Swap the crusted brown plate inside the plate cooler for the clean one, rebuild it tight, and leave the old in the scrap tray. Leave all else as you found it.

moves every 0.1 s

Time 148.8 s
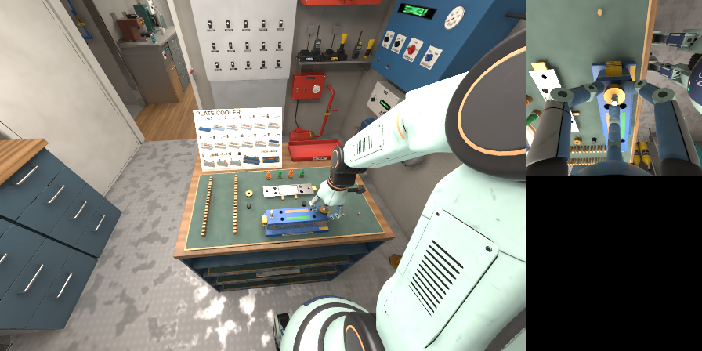C548 R557640334500600499446499416036t500473646i523513646m478513646e554512279 E495549

R500500500500556500500i503502500
R500500500500557500500
R500500500500557500500
R500500500500557500500
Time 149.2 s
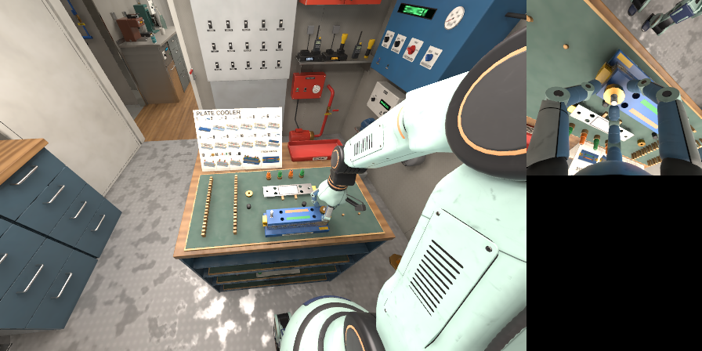C548 R557640334500600499401500484043t500470646i526515646m474515646e554512279 E495549

R500500500500558500500
R500500500500558500500
R500500500500557500500
R500500500500558500500
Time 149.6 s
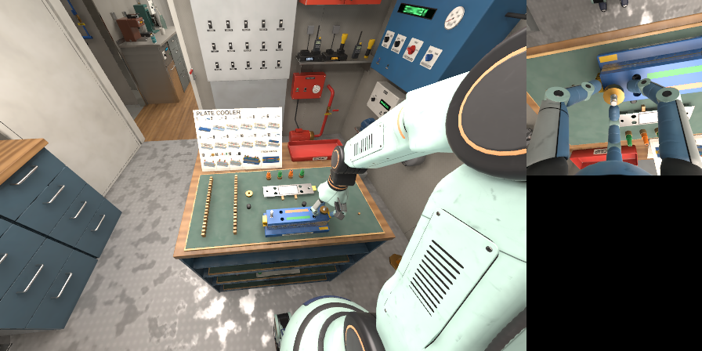C548 R557640334500600499424500565043t500470646i526515646m474515646e554512279 E495549

R500500500500558500500
R500500500500557500500
R500500500500558500500
R500500500500558500500
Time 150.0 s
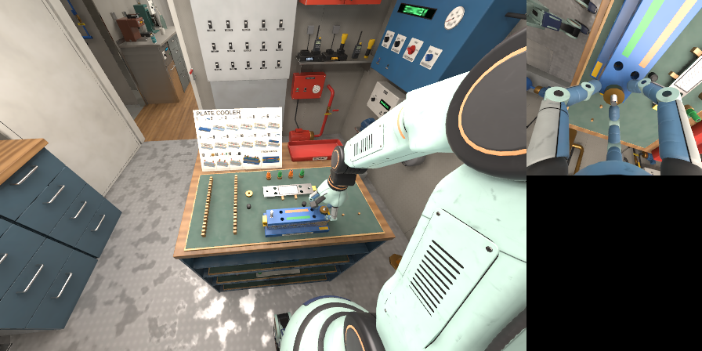C548 R557640334500600499502501600043t500470646i526515646m474515646e554512279 E495549

R500500500500557500500
R500500500500557500500
R500500500500558500500
R500500500500558499500
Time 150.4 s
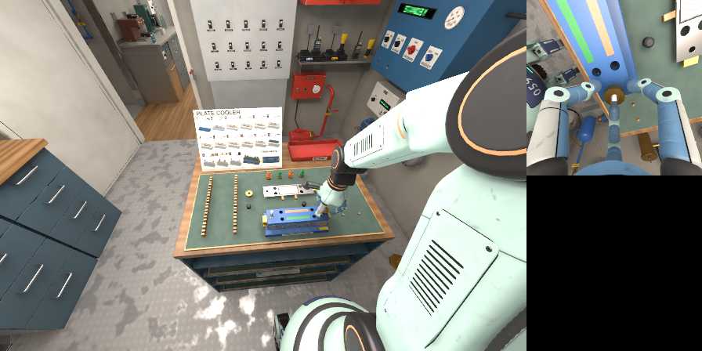C548 R557640334500600499578501563043t500470646i526515646m474515646e554512279 E495549

R500500500500557499500
R500500500501557500500
R500500500501557500500
R500500500500558500500
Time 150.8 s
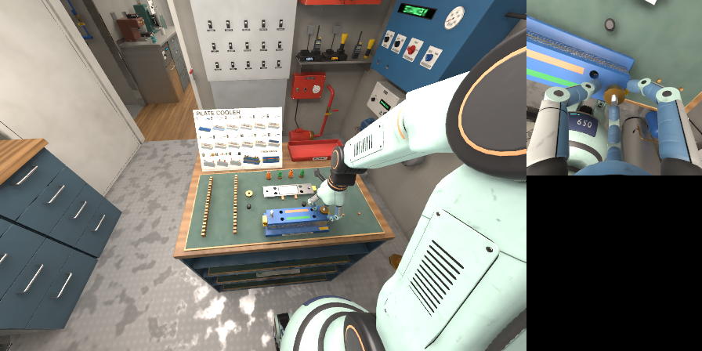C548 R557640334500600499600500492043t500470646i526515646m474515646e554512279 E495549

R500500500500558500500
R500500500500557500500
R500500500500558500500
R500500500500553500500
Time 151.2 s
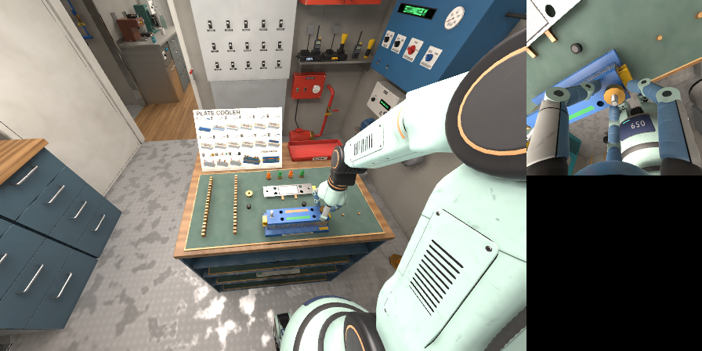C548 R557640334500600499549499413043t500470646i526515646m474515646e554512279 E495549

R500500500500533499500
R500500500500512499500
hold
hold
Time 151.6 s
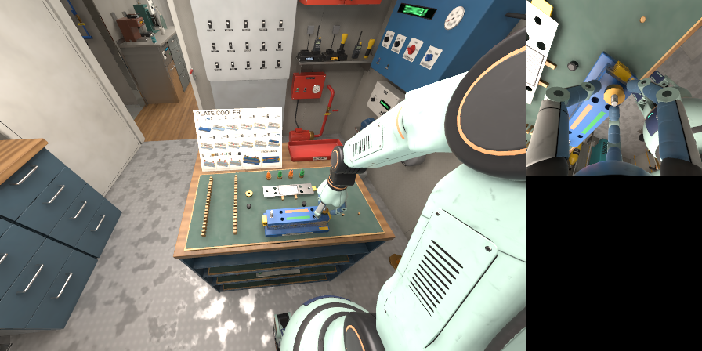C548 R557640334500600499520499402043t500470646i526515646m474515646e554512279 E495549

Rt500504500i496498500m503498500
hold
Rt500504500i496498500m504498500
Rt500504500i496498500m504498500
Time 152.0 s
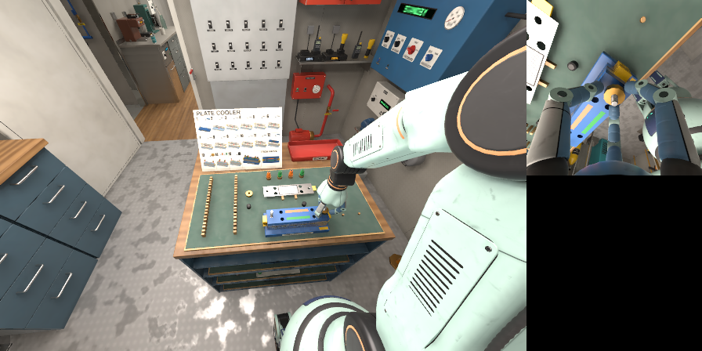C548 R557640334500600499521499402036t500474646i522513646m477513646e554512279 E495549

Rt500504500i496498500
Rt500504500i496498500m503498500
Rt500504500i496498500m503498500
Rt500499500i501500500m504498500
R500500500500496500500t500503499i496498498m503498499
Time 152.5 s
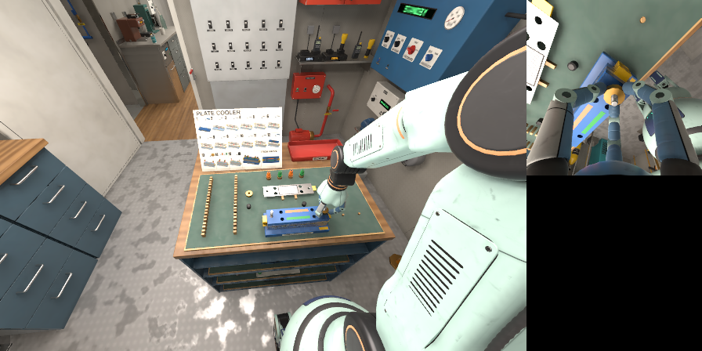C548 R557640334500600499521499402029t500478647i519511647m481511647e554512279 E495549

R500500500500477500500t500509496i488493494m510494495
R500500500500456501500t500513495i484491492m514493493
R500500500500446501500t500512495i485490493m515493493
R500499500500444500500t500513494i484489491m516492491
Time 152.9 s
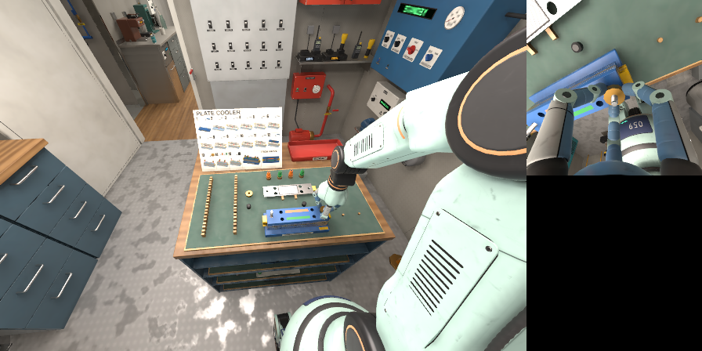C548 R557640334500600499569500428026t500479646i518511646m481510646e554512279 E495549

R500499500500444500500t500514493i482488490m518491490
R500499500500444500500t500515493i481487489m519490489
R500499500500444500500
R500499500500444500500
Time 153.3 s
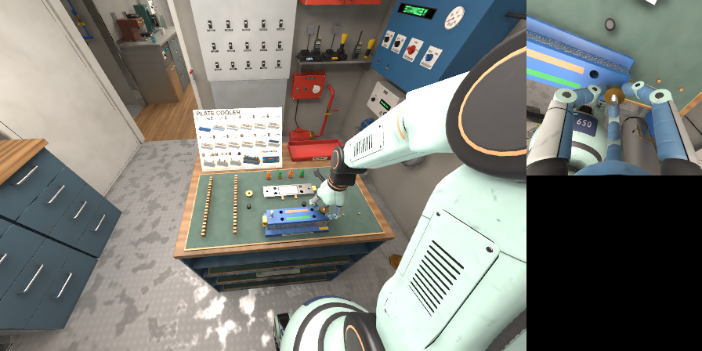C548 R557640334500600499600500503025t500480646i518511646m482510646e554512279 E495549

R500499501499444500500
R500499501499445500500
R500499500500445500500
R500499500500444500500
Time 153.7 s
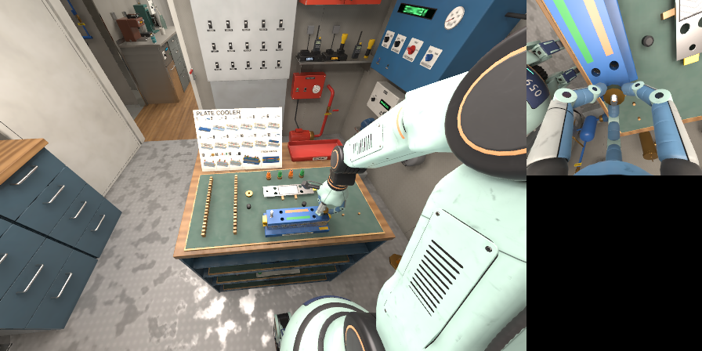C548 R557640334500600499564500577025t500479646i517511646m481510646e554512279 E495549

R500499501500444500500
R500499501499444500500
R500498500499444500500
R499499500500444500500
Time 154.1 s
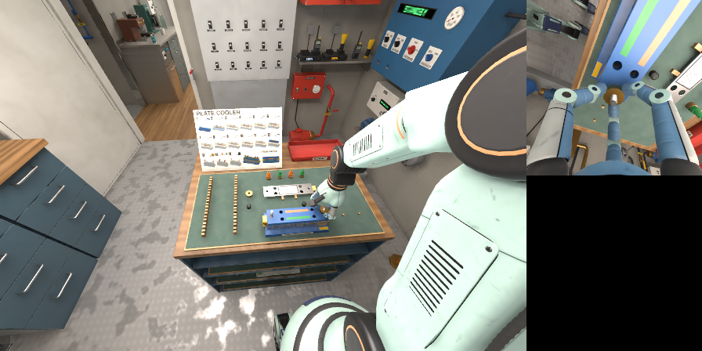C548 R557640334500600499485501599025t500479646i517510646m481510646e554512279 E495549

R500499500500445500500i482488490m520492490
R500498500500444500500
R499498501499444500500
R499498500499444500500
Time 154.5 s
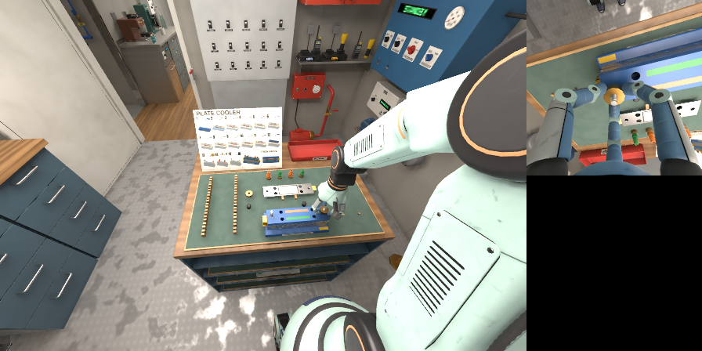C548 R557640334500600499423500564025t500479646i518510646m482510646e554512279 E495549

R499499500500444500500
R499498500500444500500
R500498500500444500500
R500499500500445500500i481488489m518490490
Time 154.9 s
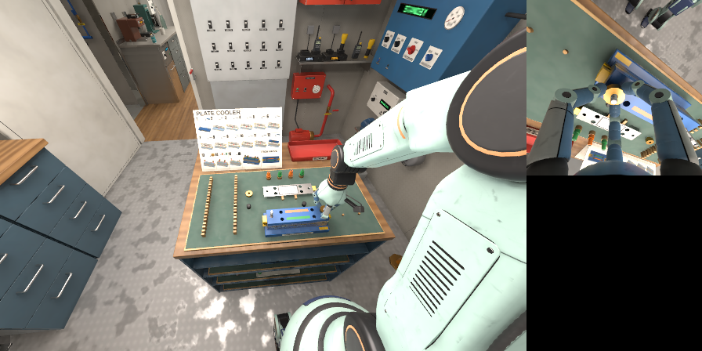C548 R557640334500600499401500484025t500479646i519510646m483511646e554512278 E495549

R500500500500445500500
R500500500500448500500
R500499500500468500500i479489489
R500499500500488500500
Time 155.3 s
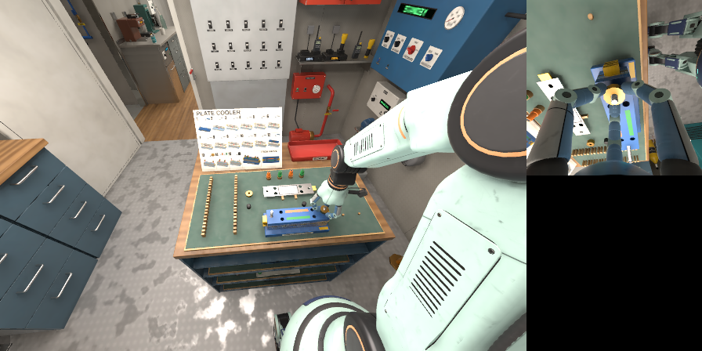C548 R557640334500600499440500420025t500479646i519509646m483511646e554512278 E495549

Rt500513494i482491490m514491492
Rt500511496i485493493m511493495
R500499500
R500494500i486492493m511493494
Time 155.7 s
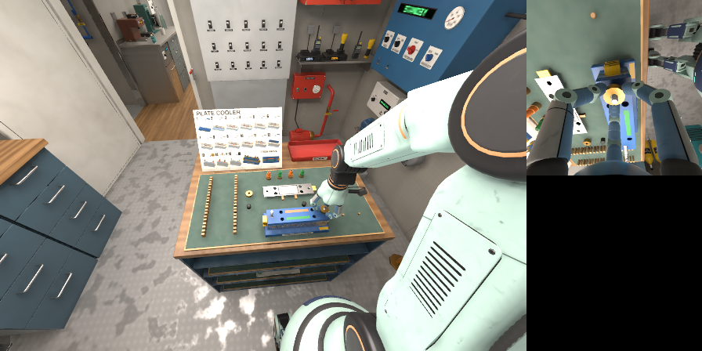C548 R557639334500600499444500417026t500479646i518510646m482510646e554512278 E495549

R500488500t500511495m512493494
R500484500
R500484500
R500484500
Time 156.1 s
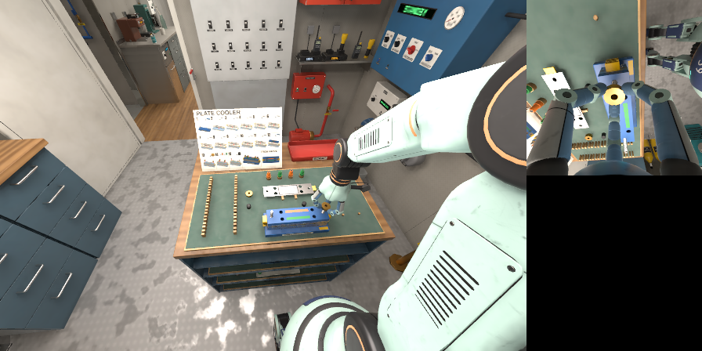C548 R557633334500600500444500417025t500479646i518510646m482511646e554510273 E495549

R500484501499502500500
R502485506500510500500
R505488512500520500500t500512494i484491491m514491492
R508493520500533500500t500514494i482490490m516490491
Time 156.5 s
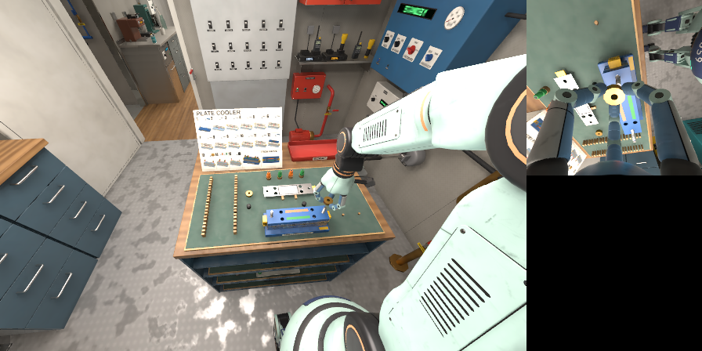C548 R558627337500600499432500427025t500479646i518510646m482510646e554509271 E495549

R511499526500543500500t500515493i480489489m518489490
R512501528500547501500
R511500528500548501500
R511500528500548500500
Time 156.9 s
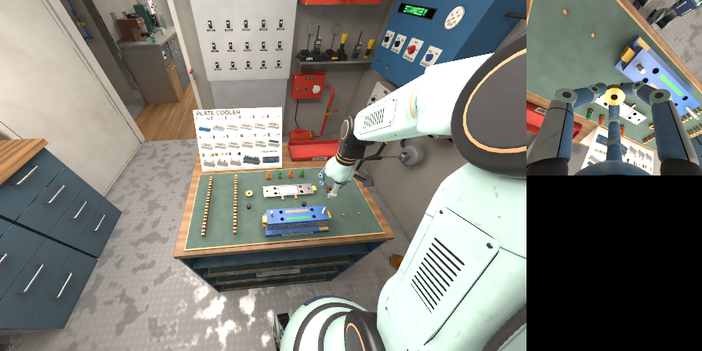C548 R563626349499600499401499486025t500479646i518510646m482510646e556513280 E495549

R512500529501549499500
R512500528501549499500
R511500528500548500500
R511501528500548500500
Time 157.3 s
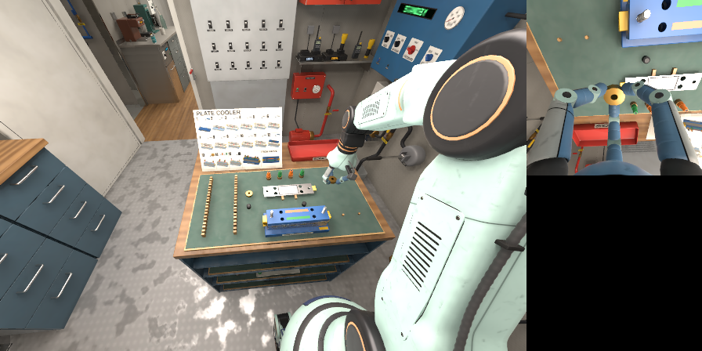C548 R568626361499600499417500556025t500479646i518510646m482510646e558518290 E495549

R512501528501548500500
R511503527501546500500
R509506524500542499500
R507515518500531499500
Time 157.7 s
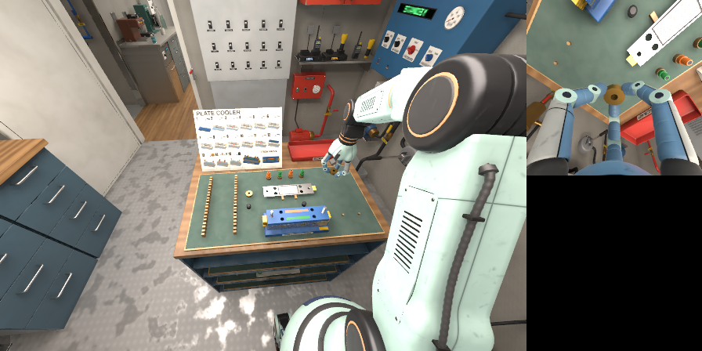C548 R573628373500600499472501596025t500479646i518510646m482510646e560524299 E495549

R505525511501519500500
R502534505501510500500
R501540501
R500543500
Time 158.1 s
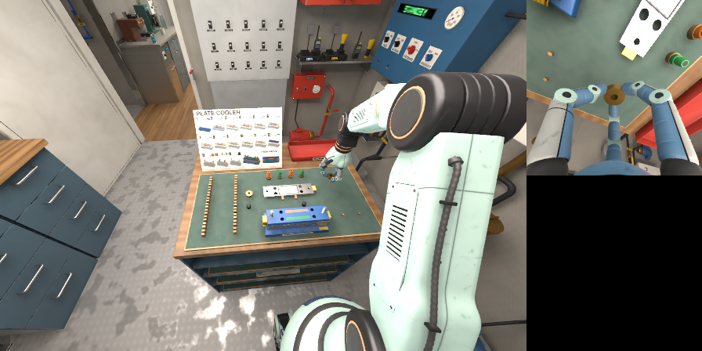C548 R574642376500600499491501600025t500479646i518510646m482510646e562530307 E495549

R500542500
R500536499
R500529499
R499517500
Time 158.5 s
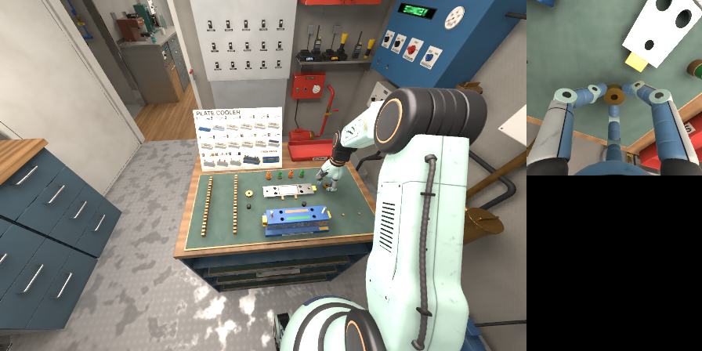C548 R574658376500600499491501600025t500479646i518510646m482510646e563538313 E495549

R499508500
R500504500i481488489m518490490
R500504500
hold
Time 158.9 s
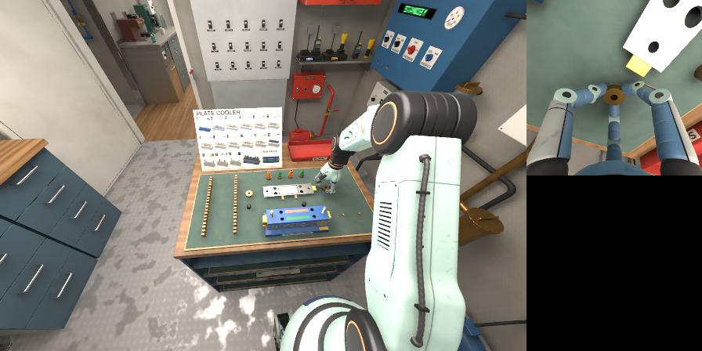C548 R574661376500600499490501600025t500479646i518510646m482510646e563539315 E495549

hold
R500502500t500508497i490494496m509495496
Rt500499500i499500500m501500500
Rt500498500i502501500m498501500
Rt500496500i503502500m497502500
Rt500493500i507504500m494504500
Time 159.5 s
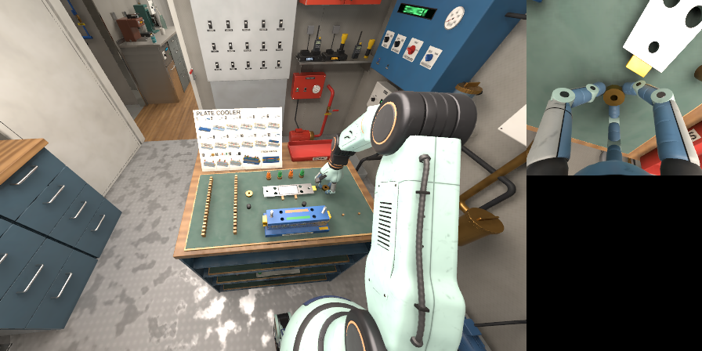C548 R574661376500600500490500600030t500477646i519511646m480511646e563539315 E495549

Rt500492500i508505500m494504500
Rt500492501i508505501
Ri506504501m496502501
Rt500496501
Rt500502499i497498499m504498499
